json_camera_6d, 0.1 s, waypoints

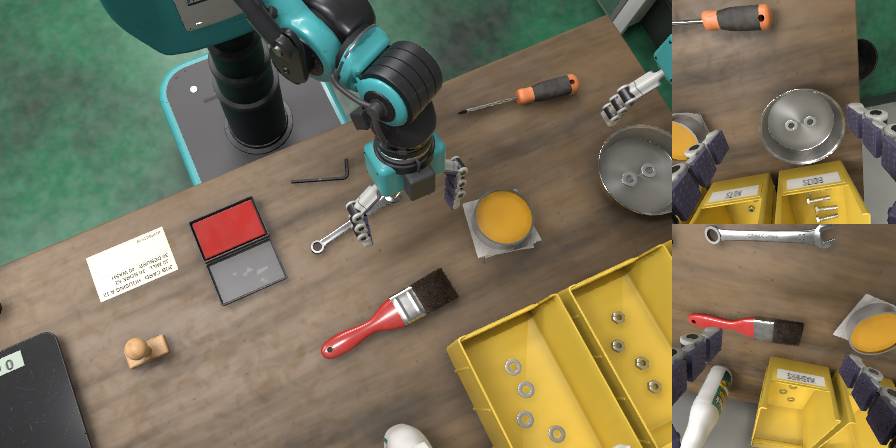R 99 -3 832, 14 53 83, 91 -40 11, 116. L 438 -171 869, 1 28 96, 92 -39 11, 116. Camera 944, -1 -28 -96
{"right": {"position": [0.099, -0.003, 0.832], "rotation": [-0.388, -0.746, 0.541, 0.912, -0.397, 0.106], "gripper": 0.116}, "left": {"position": [0.438, -0.171, 0.869], "rotation": [-0.401, -0.878, 0.262, 0.916, -0.387, 0.106], "gripper": 0.116}}

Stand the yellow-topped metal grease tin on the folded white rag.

{"done": true}
